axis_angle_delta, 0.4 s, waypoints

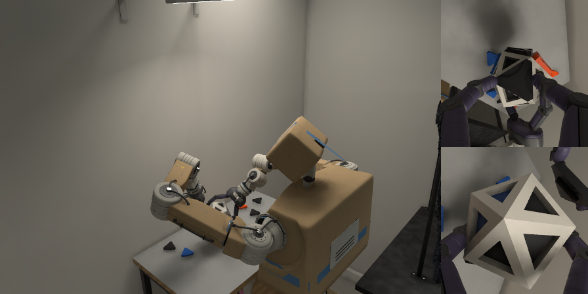R 447 32 165, 47 60 -65, 61 32 73, 87, tips 0 -52 145, 0 52 146. L 447 101 222, 13 -42 -90, 86 -39 32, 43, tips 0 29 146, 0 -30 146. Base. Camera -529 935 1020, 67 -64 -38, -71 -70 -5

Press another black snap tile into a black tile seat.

right position: 0.0 0.0 0.1; gripper: 7.2; thumb: 0.0 2.8 -0.2; index: 0.0 -5.0 -1.1
left position: -0.1 -0.1 -0.1; rotation: -0.80 0.59 0.14 0.5; gripper: 2.8; thumb: 0.0 -0.8 -0.2; index: 0.0 1.3 -0.3
base: 0.0 0.0 0.0
